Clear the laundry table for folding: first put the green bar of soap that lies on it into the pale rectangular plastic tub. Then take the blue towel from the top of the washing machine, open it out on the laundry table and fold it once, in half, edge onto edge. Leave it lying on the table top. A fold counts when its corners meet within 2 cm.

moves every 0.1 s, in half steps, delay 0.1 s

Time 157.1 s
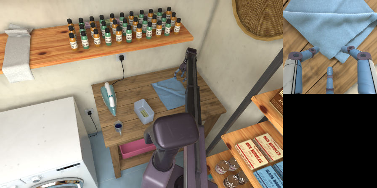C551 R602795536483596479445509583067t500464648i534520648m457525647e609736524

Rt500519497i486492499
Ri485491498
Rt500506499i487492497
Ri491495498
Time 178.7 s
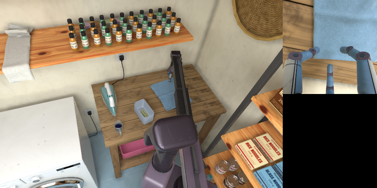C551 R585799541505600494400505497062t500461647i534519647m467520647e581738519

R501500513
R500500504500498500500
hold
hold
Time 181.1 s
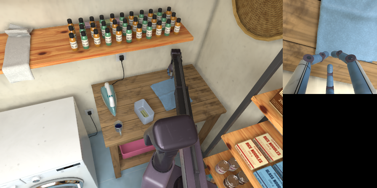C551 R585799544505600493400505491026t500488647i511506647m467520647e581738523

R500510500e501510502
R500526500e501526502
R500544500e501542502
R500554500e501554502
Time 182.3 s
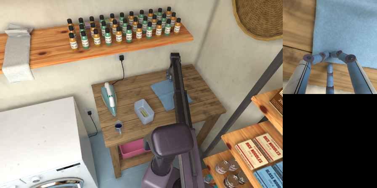C551 R585809544505600493400505491026t500488647i511506647m467520647e581747523

Rm509494502
Rm511493500
Rm514492498
Rm514492497
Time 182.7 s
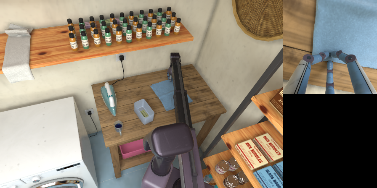C551 R585809544505600493400505491017t500488647i511506647m477513649e581747523

Rm514492496
hold
hold
hold
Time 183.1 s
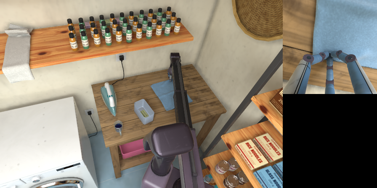C551 R585809544505600493400505491007t500488647i511505647m490505647e581747523

Rt500505500i494498500m501500500
hold
Rt500506499
Rt500507499i493497499
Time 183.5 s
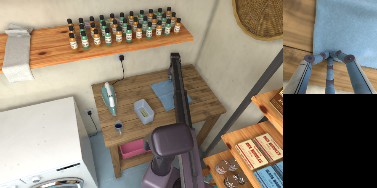C551 R585809544505600493400505491006t500490648i510505648m490506648e581747523

Rt500507499i492496498
Rt500502499i492496498
Rt500509495i488493493m512491493
Rt500522486i473485478m529482479
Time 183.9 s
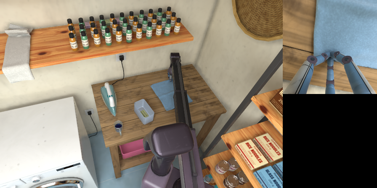C551 R585809544505600493400505491003t500493648i507503649m488508649e581747523

Rt500533476i462479460m540476462
Rt500535473i460479456m542475457
Rt500534473
Rm541475458
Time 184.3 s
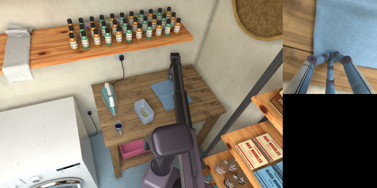C551 R585809544505600493400504491000t500494647i505501647m491508648e581747523

hold
R500492500e501492502
R500482500e501482502
R500478500e501478502
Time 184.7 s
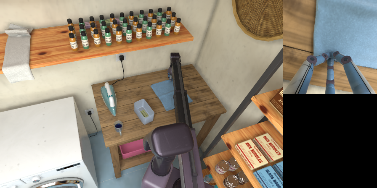C551 R585809544505600493400505491000t500494647i505501647m491508648e581747523

R500482500
hold
hold
hold
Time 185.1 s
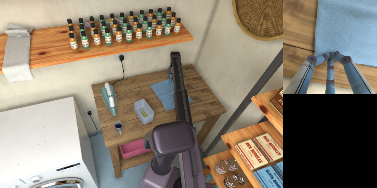C551 R585806544505600493400505491000t500494647i505501647m491508648e581745523

R508498505
R513500511501500502500
R520500514
R522500517504500502500
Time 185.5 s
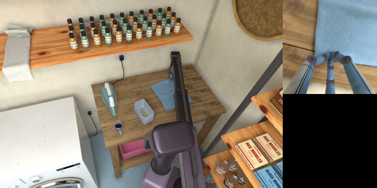C551 R586806544505600493400504491000t500494647i505501647m491508648e583744524

R522500517
R521500515
R516500511
hold
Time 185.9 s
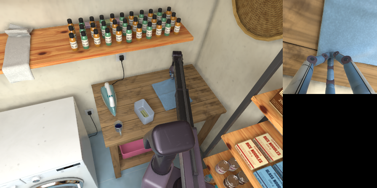C551 R589806547504600494400504491000t500494647i505501647m491508648e585744525

hold
hold
hold
R500502500
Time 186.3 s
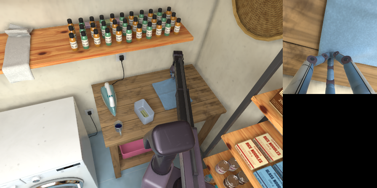C551 R590806547504600494400504491000t500494647i505501647m491508648e586745526

R500506500
R500510500
R500510500
hold
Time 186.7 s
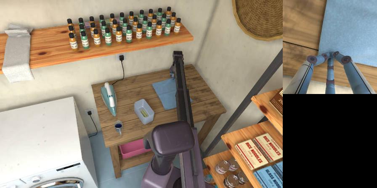C551 R590807547504600494400504491000t500494647i505501647m491508648e586745526

hold
hold
hold
Rt500529478i464481464m536477465
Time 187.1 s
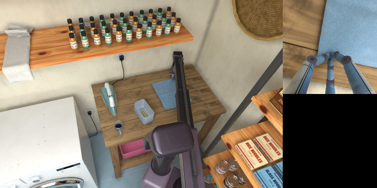C551 R590807547504600494400504491000t500494647i505501647m491508648e586746526

Rt500506492i486494486m515489486
Rt500483499i517512498m487505498
Rt500471500i528518499m476512499
Rt500469501i531521501m472514500
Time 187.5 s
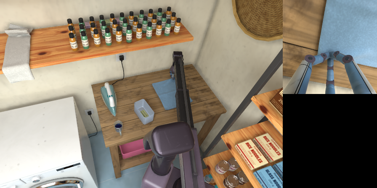C551 R590807547504600494400504491003t500491645i507501645m490508645e586746526

Rt500479501i521513501m481510501
Rt500492500i507505500m493504500
Ri500500501m500500501
hold
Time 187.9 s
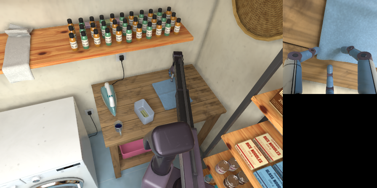C551 R590807547504600495400504491065t500461646i535520646m465520646e586746526

hold
hold
hold
R500494500
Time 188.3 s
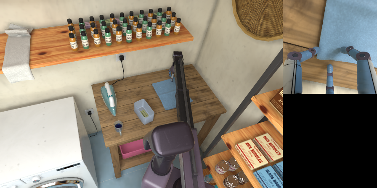C551 R590807547504600495400504491063t500460646i534520647m466519647e586746526

R500482500e502482499
R500464500e502464499
R500450500e502450499
R500448500e502448499
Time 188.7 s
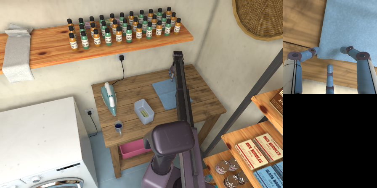C551 R590806547504600494400504491063t500460646i534520647m466519647e586744526

R500460500e502460499
hold
hold
hold
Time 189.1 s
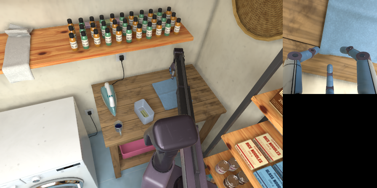C551 R590799547504600495400504491063t500460646i534520647m466519647e586737526

hold
R505500490503508501500
R510500475503516501500
R517500455504530500500
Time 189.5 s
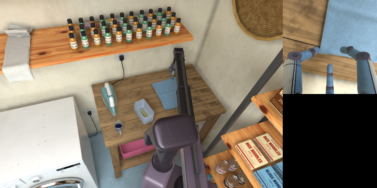C551 R590799547504600495400504492063t500460646i534520647m466519647e586737526

R523500439506540501500
R526500428507548500500
R528500424507550500500
R529500421506552501500
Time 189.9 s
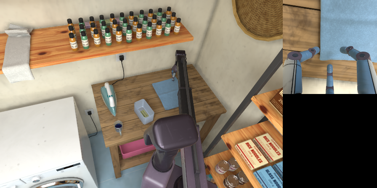C551 R593799540503600497401503510063t500460646i534520647m466519647e590737517

R531500420506552501500
R531500420507554503500
R531500420507554503500
R529500421507552503500
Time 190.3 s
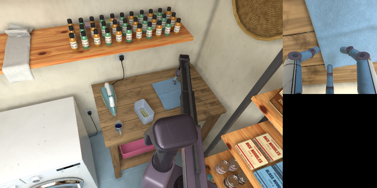C551 R598799528502600499407502536063t500460646i534520647m466519647e594737503

R529500421505552504500
R531500420505552504500
R528500419505552504500
R528500419505552504500
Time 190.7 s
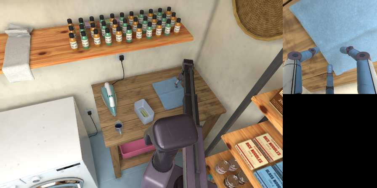C551 R602799516500600502420499560063t500460646i534520647m466519647e599737490

R529500421505552504500
R531500420505554504500
R531500420505554504500
R531498420506552506500
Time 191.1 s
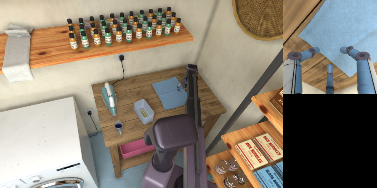C551 R607799503499600506443495582063t500460646i534520647m466519647e604737473

R530498423504550507500
R526500432503544505500
R519500446503536505500
R513500464502524503500
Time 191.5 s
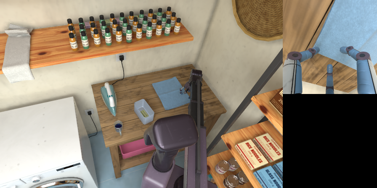C551 R611799493498600508463492592063t500460646i534520647m466519647e607737463

hold
hold
hold
hold
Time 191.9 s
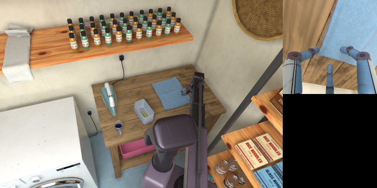C551 R613798488497600509473490596063t500460646i534520647m466519647e609737458

hold
hold
Ri489493501m512493501
Ri490494502m510494502
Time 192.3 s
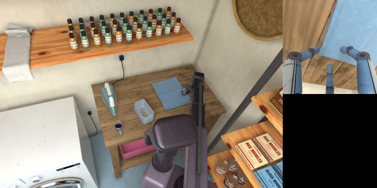C551 R613798488497600509473490596063t500460646i534520647m466519647e609737458

Ri489494501m511494501
Ri487493499m513493499
Ri487493498m513493498
hold
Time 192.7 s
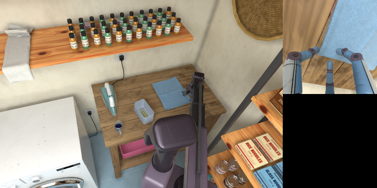C551 R613798488497600509473490596040t500460646i519511648m481511648e609737458

hold
hold
hold
hold
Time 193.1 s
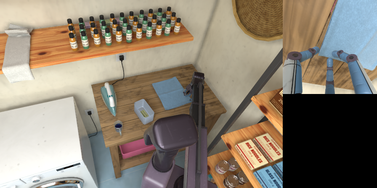C551 R613798488497600509473490596029t500461646i512507647m488507647e609737458

hold
R500510500e498510501
R500526500e498526501
R500546500e498544501
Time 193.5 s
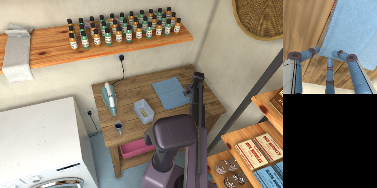C551 R613799488497600509473490596029t500461646i512507647m488507647e609737458

R500558500e498556501
R500556500e498556501
R500542500e498542501
hold
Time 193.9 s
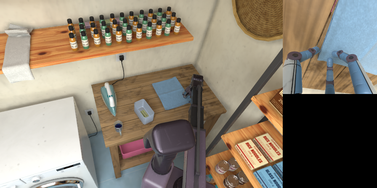C551 R612807488497600509473490596029t500461646i512507647m488507647e609746458

hold
hold
hold
Rt500513500
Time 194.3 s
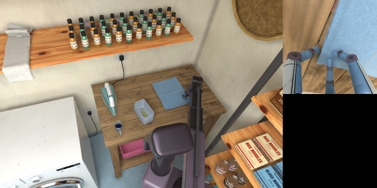C551 R612809488497600509473490596029t500461646i512507647m488507647e609747458

Rt500514503
Rt500514503
Rt500517500
Rt500521496
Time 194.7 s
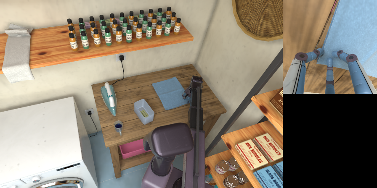C551 R612809488497600509473490596020t500473649i512507647m488507647e609747458

Rt500518495
hold
hold
hold
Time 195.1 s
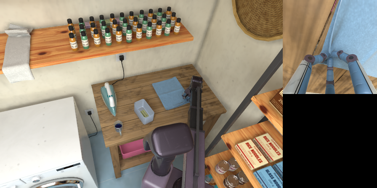C551 R612809488497600509473490596008t500492646i512508647m489508647e609747458

Rt500503501i496497500m504496500
hold
Rt500504501i496496500m504496500
Rt500506499i494496499m506495499
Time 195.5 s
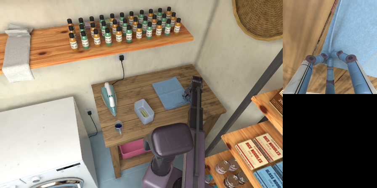C551 R612809488497600509473490596006t500493647i511507648m489508648e609747458

Rt500502499i494495499m507494499
Ri493495498m508494498
Rt500506497i495496497m506495496
Rt500520490i480488486m521487485
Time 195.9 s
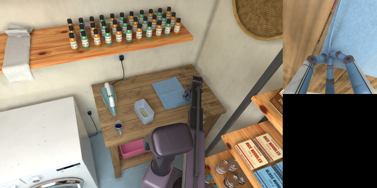C551 R612809488497600509473490596004t500491649i509506649m491506650e609747458

Rt500531480i467481470m534480469
R500496500t500537471i460476457m540475456
R500488500i465478461m536476459e498488501
R500480500t500533473e498480501
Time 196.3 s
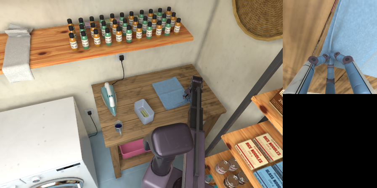C551 R612809488497600509473490596000t500497647i504503646m497505646e609747458

R500478500e498478501
Ri464479461
hold
hold
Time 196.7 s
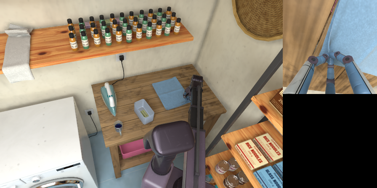C551 R612806488497600509473490596000t500496647i505503646m496505646e609745458

hold
hold
hold
hold
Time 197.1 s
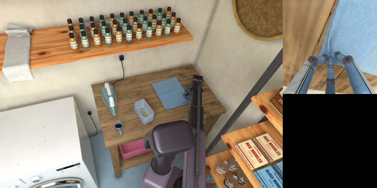C551 R612806488497600509473490596000t500496647i506503646m496505646e609744458

hold
hold
hold
hold
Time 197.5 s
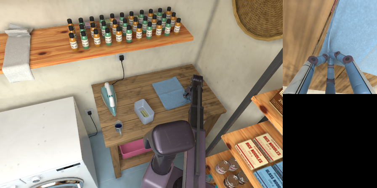C551 R612806488497600509473490596000t500496647i506503646m496505646e609744458

hold
hold
hold
hold
